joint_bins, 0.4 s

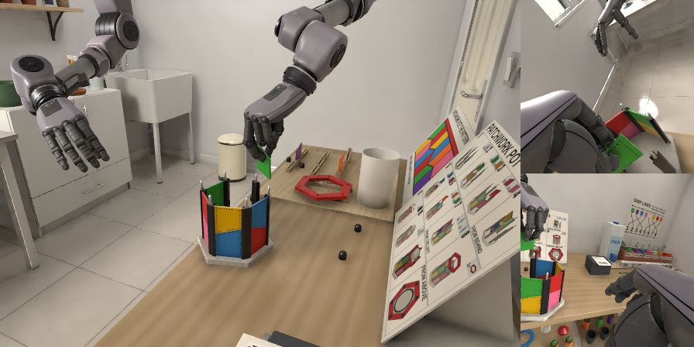R joints -7 -5 76 -124 63 111, 349 12 182, -16 43 -89, 63 73 24, 96, tips 15 -12 123, 26 105 124, 5 106 125, -16 106 122, -40 102 103. L joints -41 39 120 53 -42 -40, 242 330 203, 1 0 -100, -70 71 0, 0, tips 15 -40 124, 21 -54 125, 5 -54 125, -12 -43 56, -28 -40 51. Torso joints 732. Base. Camera 826 556 426, -86 -34 -39, -38 93 2

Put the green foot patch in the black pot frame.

128 128 128 128 128 128 255 128 128 128 128 128 128 128 128 128 128 128 128 128 128 128 125 127 127 131 136 116 0 128 128 128 128 128 128 128 128 128 128 128 128 128 128 128 128 128 128 128
